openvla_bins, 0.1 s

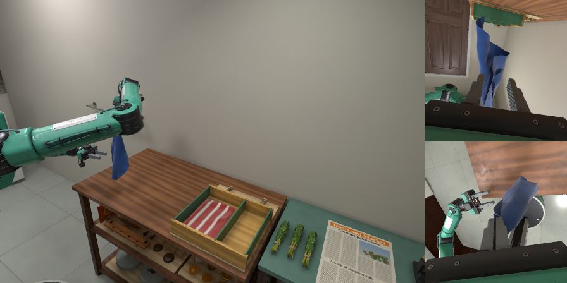R -493 -107 1292, -43 78 45, 77 58 -28, 2. L -637 80 1405, 94 18 -28, 33 -38 87, 39. Base. Camera 912, 5 -91 -41

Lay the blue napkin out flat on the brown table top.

128 128 128 128 128 128 3 133 130 126 128 121 125 82 128 128 128
